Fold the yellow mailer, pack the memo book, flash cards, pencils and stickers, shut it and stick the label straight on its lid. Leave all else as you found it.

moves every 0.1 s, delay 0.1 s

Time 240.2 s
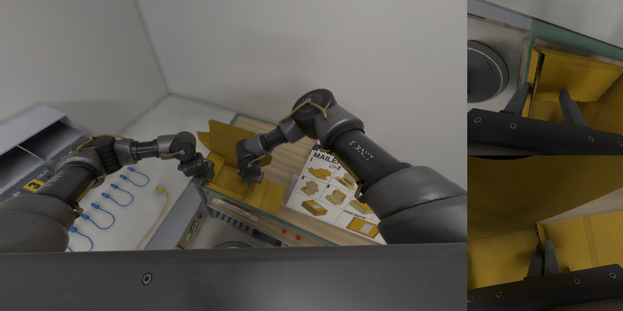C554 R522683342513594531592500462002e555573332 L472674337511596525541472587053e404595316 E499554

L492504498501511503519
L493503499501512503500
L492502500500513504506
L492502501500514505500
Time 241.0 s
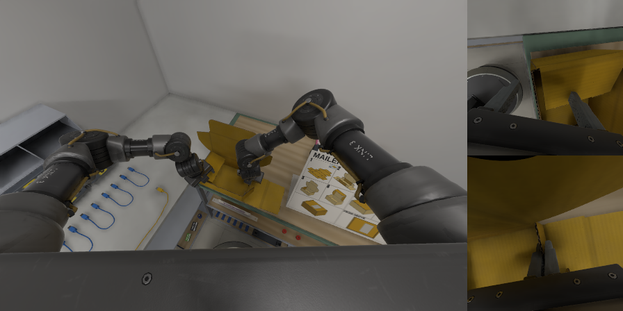C554 R522683342513594531592500462002e555573332 L466675337511596524571476566088e400591316 E499554

L494501504500515505503
L495500505500515505500e500491504
L496500506500515505500
L496499507501515504500
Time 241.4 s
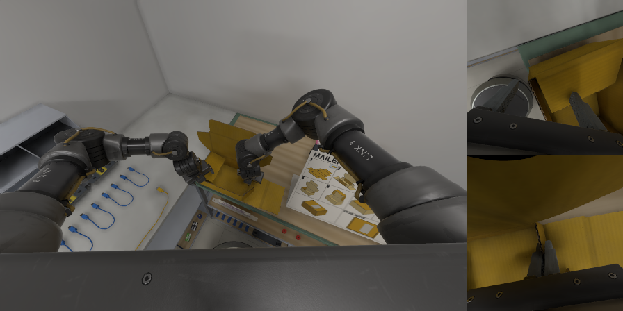C554 R522683342513594531592500462002e555573332 L464675338510597523585480549091e399588317 E499554

L495499507501515504503
L495499508501515504500
L496499508501516504497
L497500508501516504500
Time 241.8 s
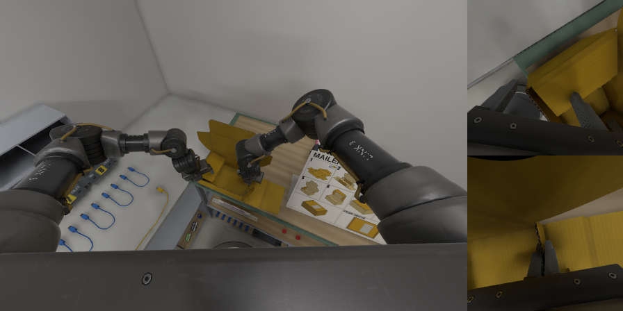C554 R522683342513594531592500462002e555573332 L463674340510597522594484530094e398586318 E499554

L499500508501517505495
L500499508501518505500
L501498509501518505497
L501498509501518504500
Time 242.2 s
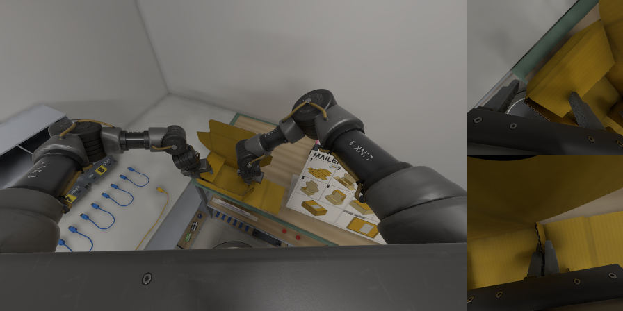C554 R522683342513594531592500462002e555573332 L462674343509597521599489507086e400583319 E499554

L501499509501517504493
L502500507501516504500
L503500506501515504493
L505500505501515504500
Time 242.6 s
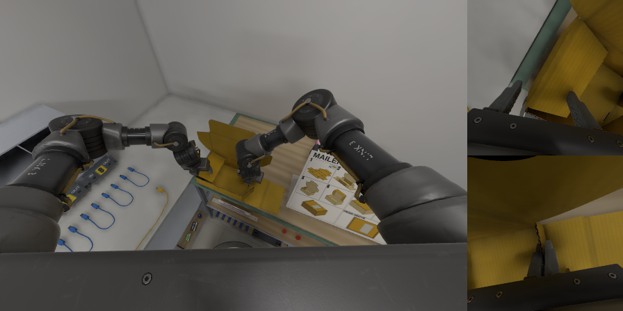C554 R522683342513594531592500462002e555573332 L463673346509597520599494484074e402581321 E499554

L504501506501515504493
L505501506501515504500
L505502505500513503494e509493505
L504502504500509502500
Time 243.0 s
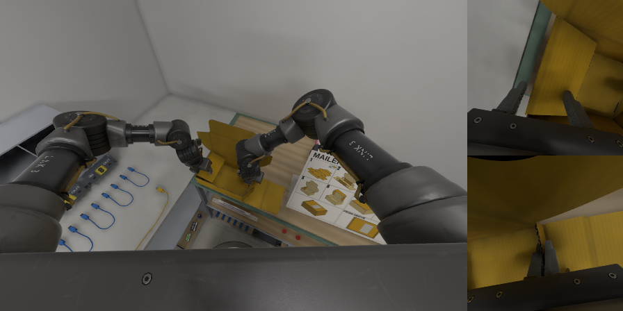C554 R522683342513594531592500462002e555573332 L465673348508598520593499464061e405579323 E499554

L502503502500504501495
L502504500
L501504500
hold
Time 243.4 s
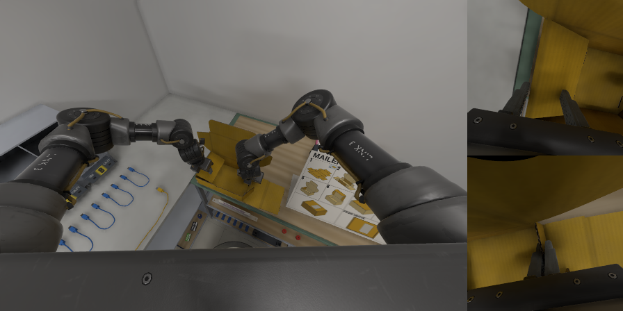C554 R522683342513594531592500462002e555573332 L465674348508598519591500459055e406579323 E499554

hold
hold
L501505500500499500503
L501508500500499500495
L501510500
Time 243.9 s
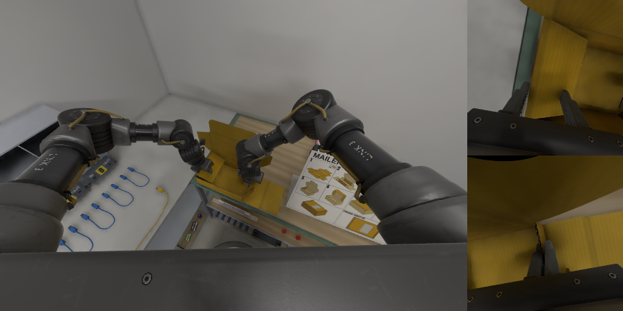C554 R522683342513594531592500462002e555573332 L466674348508598519591500459058e406580323 E499554

L501509500500499500490
L500509500
L501510499500500500495
L500511500
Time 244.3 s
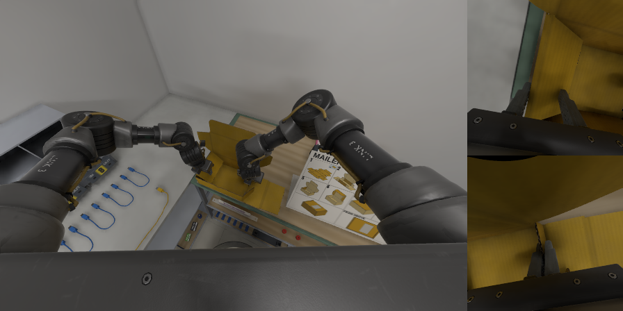C554 R523683342513594531592500462002e556573332 L465677348508598520592501460047e407582323 E499554

L501512500500500500490
L500512501500500500493
L501511500499500499494
L499510501
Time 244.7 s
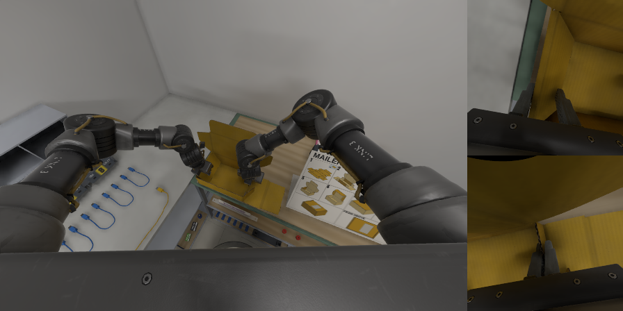C554 R523683342513594531592500461002e555573332 L465680349508598520592501460039e407584322 E499554

L497510502500500500490
L498509502500500500492
L498507502500500500490
L499505501
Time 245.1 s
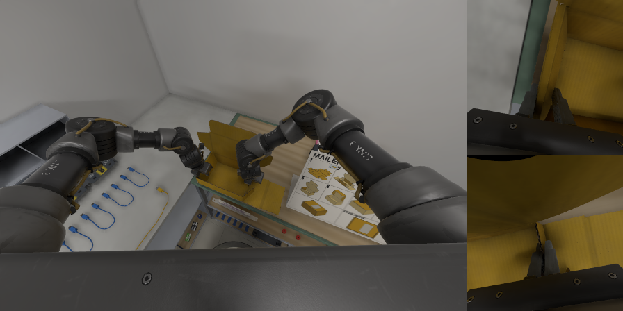C554 R523683342513594531592500461002e555573332 L463683350508598520592501460022e406585321 E499554

R499504500 L499505500500500500493
L499505501
L500504501499501500495
R499505500 L499503501
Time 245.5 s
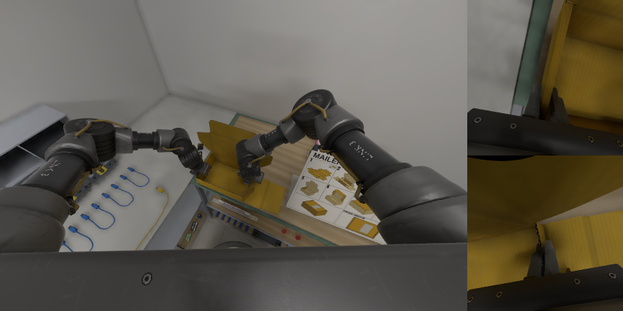C554 R523683342513594531592500461002e555573332 L462684350508598520592501460013e405585321 E499554

L499503501500500500494
R499504500 L499503501500500500494
L500502500500500500495
hold
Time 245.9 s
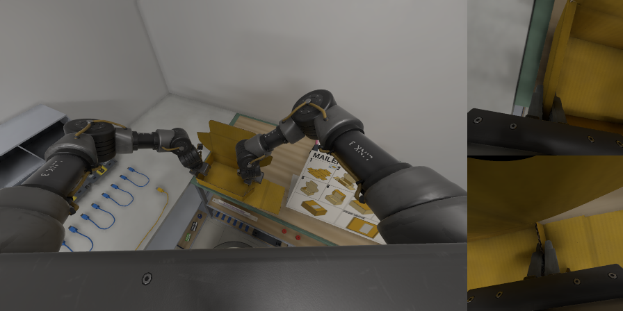C554 R523683342513594531592500461002e555573332 L461684350508598519592500460009e405585321 E499554

R499505500
hold
R499504500
hold
hold
L500501501
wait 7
L500501501500500500514
hold
hold
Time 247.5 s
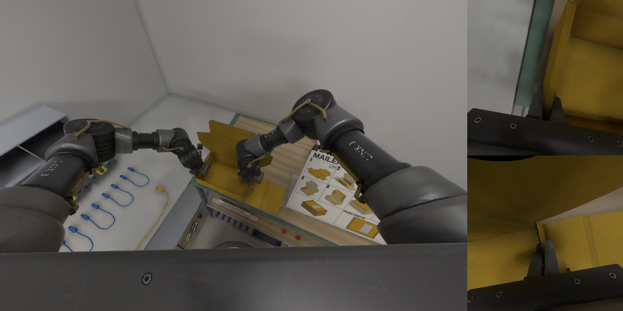C554 R523683342513594531592500461002e555573332 L461685350508598519592500460021e405586320 E499554

L499500501
hold
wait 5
L500505501
L501509501
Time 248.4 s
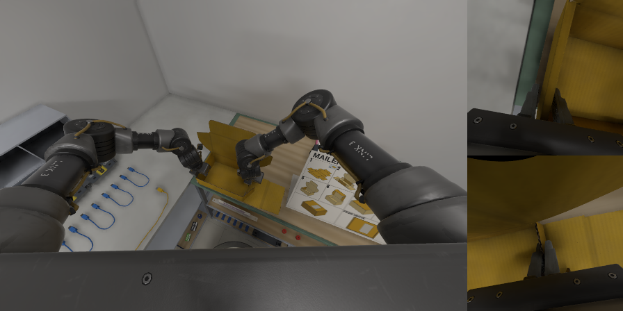C554 R522683342513594531592500461002e555573332 L461684350508598519592500460023e404586320 E499554

R499505500 L501511500
L500509500
R499504500
hold
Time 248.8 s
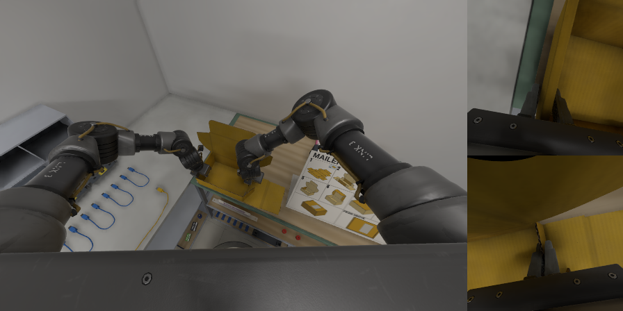C554 R522683342513594531592500461002e555573332 L461688350508598519592500460023e405588320 E499554

L500501501
L500501501500500500477
hold
hold
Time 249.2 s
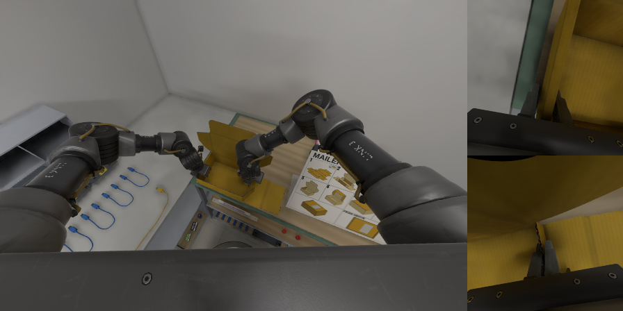C554 R522683342513594531592500461002e555573332 L461688350508598520592501460010e405588320 E499554

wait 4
L500501501501500501500
L500500501501500502500
L499500501501501503500
L498500501502501504500
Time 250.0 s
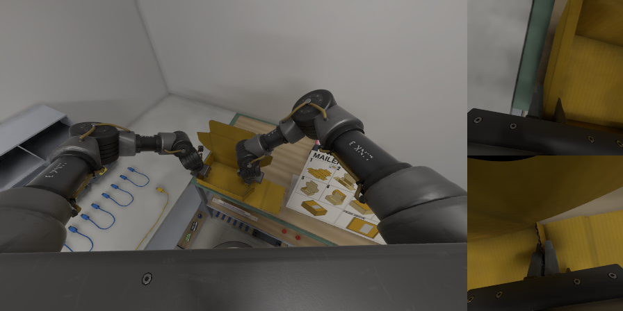C554 R523683342513594531592500461002e555573332 L461688350507598520592501460009e406588320 E499554

L498501501
L498501501502500504500
hold
hold
L498502502
hold
hold
L498501501502500504500
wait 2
L499502502502500504504
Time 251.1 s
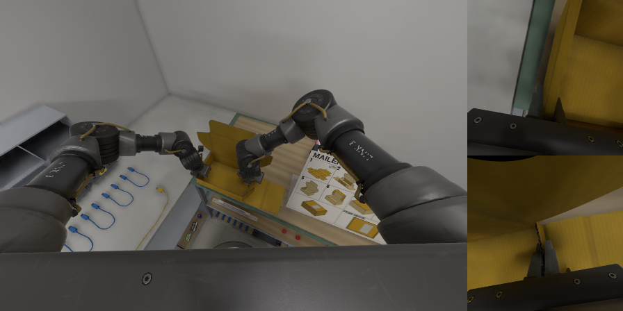C554 R522683342513594531592500461002e555573332 L461688350507598520592502460009e406588320 E499554

L499502501501500503500
L500502501500500501500
R500505500 L501502500500500500500
L501501500500500499500
R500504500 L501501500
L501502500
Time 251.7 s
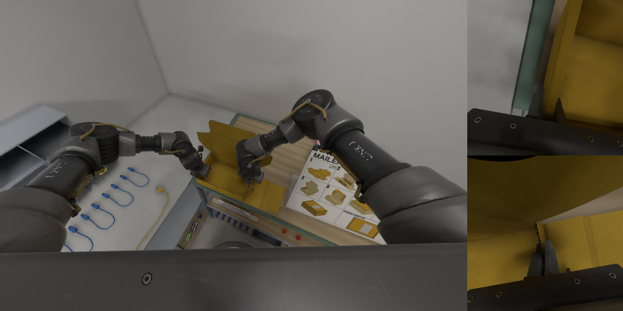C554 R523683342513594531592500462002e555573332 L461688350508598520592501460009e406588320 E499554

L501503500
L501504500
L502505500
R500505500 L502506500
L501507500
L501508500
L501509500
L501510500
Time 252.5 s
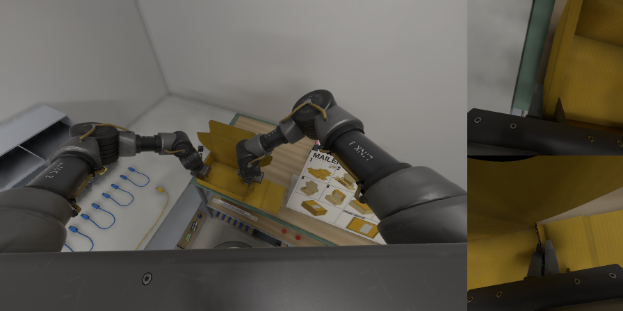C554 R523683343513594531592500462002e555573332 L461688351508598520592501460009e405588320 E499554

hold
L501511499499501500500
L501511499
L501512500
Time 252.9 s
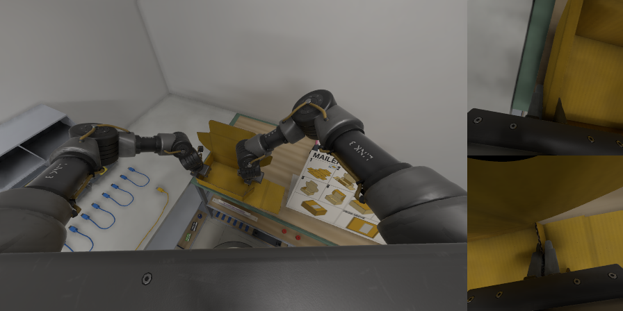C554 R523683343513594531592500462002e555573332 L461689351508598520592501461009e405589320 E499554

hold
hold
hold
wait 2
L501508500499501500490
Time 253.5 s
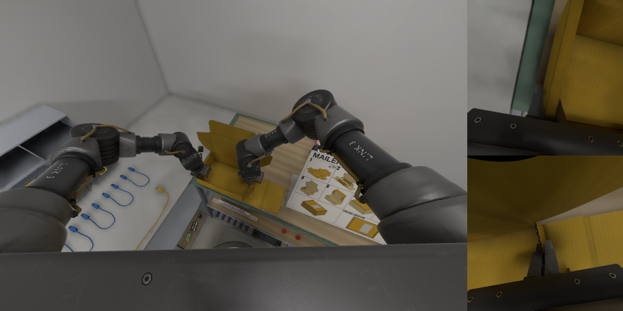C554 R523683343513594531592500462002e555573332 L461689351508598520592501460009e406589320 E499554

L501505500499501500514
L501502500499501500508
L501499501500501500500
L503497506503500499500
L505495511507500497500
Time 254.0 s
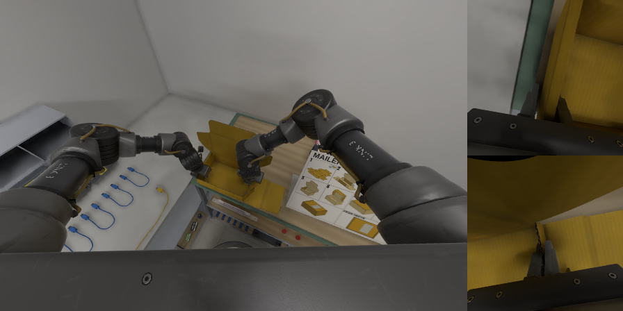C554 R522683342513594531592500462002e555573332 L461689350508598520591501459017e405588320 E499554

R500504500 L506494514508500496500
L506494515509501496500
L506494516509500496500
R500505500 L506495516509500496500
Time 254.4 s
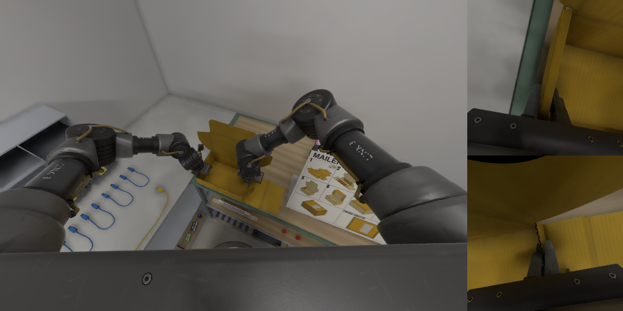C554 R522683342513594531592500462002e555573332 L464687355513594530591501459017e403589318 E499554

L508494515509500496500
L508495513508501496500
L506497508506500497500
L504499504
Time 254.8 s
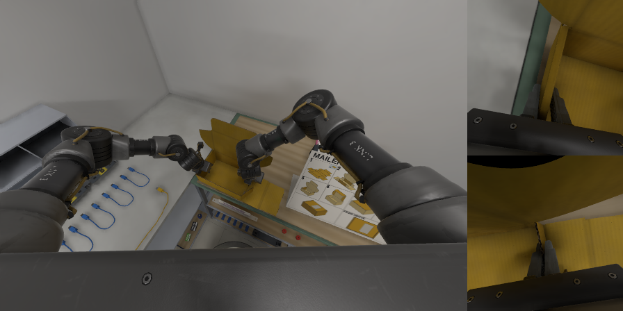C554 R523683342513594531592500461002e556573332 L466684361518590540591500459018e400589317 E499554

hold
L503500501500500500494
hold
hold
hold
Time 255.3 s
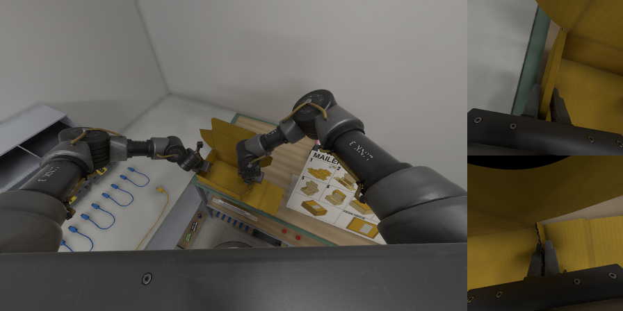C554 R523683342513594531592500461002e556573332 L465684361519589541591500459014e400589317 E499554

R499504499 L505501500500500501496
hold
hold
L505500499
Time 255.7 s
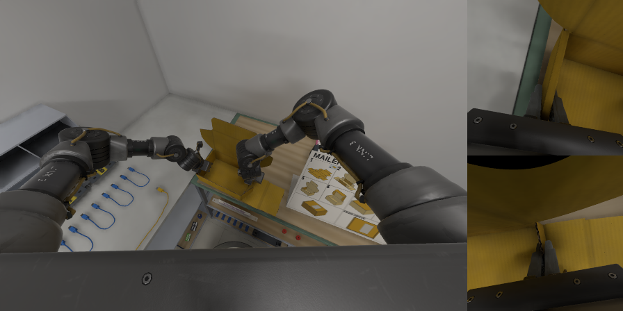C554 R523683342513594531592500461002e556573332 L465684361519589541591500459012e400589317 E499554

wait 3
L505501499
L504503499
L504504499
L504504500
L504504499
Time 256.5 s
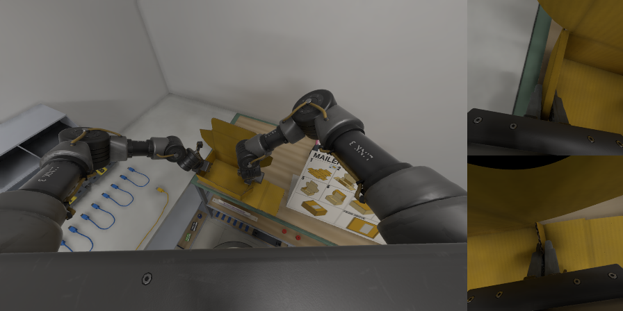C554 R523683342513594531592500461002e556573332 L465685361519589541591500459012e400590317 E499554

L504506499
R498505500 L504507499
L504508499
L504509499
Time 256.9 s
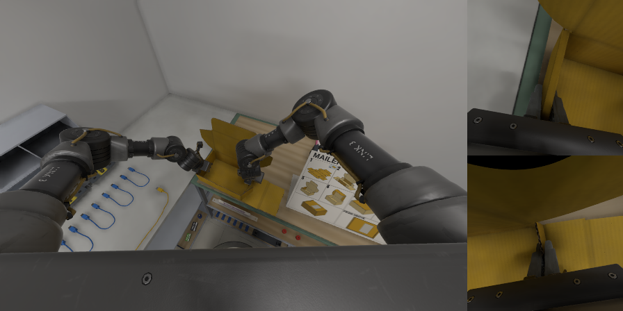C554 R523683343513594531592500461002e555573332 L465685362518589541591500459012e400590317 E499554

L505510499
L500501502500500500500
hold
hold
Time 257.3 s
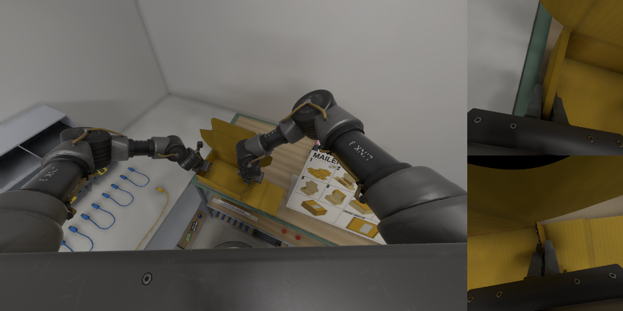C554 R523683342513594531592500461002e555573332 L465685362518590540591500458011e400589317 E499554

hold
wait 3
L501504500500500500500
L501506500500501500500
L501507500501502500500
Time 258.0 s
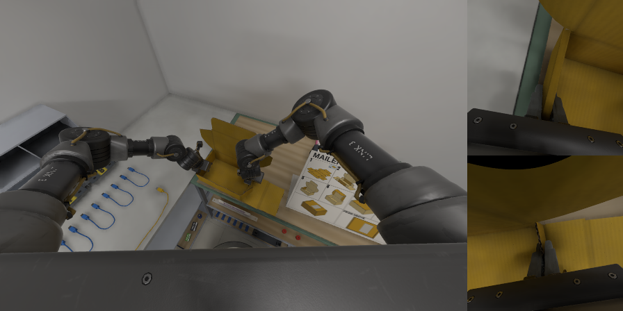C554 R523683343513594531592500461002e555573332 L465685362519590540591500458011e400590317 E499554

L501508500501503500500
R498504500
L500509500
R498505500
